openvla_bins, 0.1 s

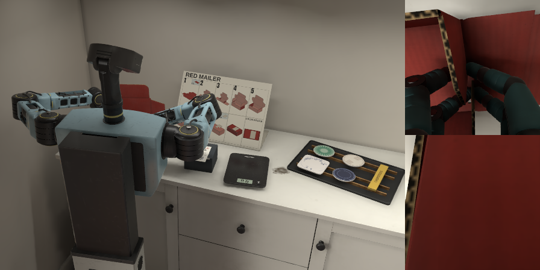R -230 -2 1980, 10 15 98, -99 -6 10, 9, tips 19 -18 131, 19 7 126, -19 6 128, -19 -16 130. L -455 24 1978, -1 85 52, -99 -9 13, 0, tips 18 -2 126, 19 -15 128, -19 -6 129, -19 7 129. Base. Camera 1056, 1 -86 -51

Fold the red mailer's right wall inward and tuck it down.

128 128 127 128 128 128 29 128 127 128 128 129 128 128 129 128 128 127 128 128 128 128 128 128 128 0 128 128 128 128 128 128 128 128 128 128 128 128 128 128 128
